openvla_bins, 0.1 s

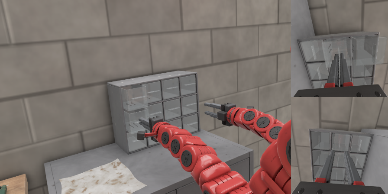R 268 50 984, -45 -14 88, 10 97 21, 27. L -14 97 912, -46 -14 88, -11 -97 -21, 3. Camera 443, -10 -97 -21

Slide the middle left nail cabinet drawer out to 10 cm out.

128 128 128 128 128 128 86 130 128 124 128 128 128 11
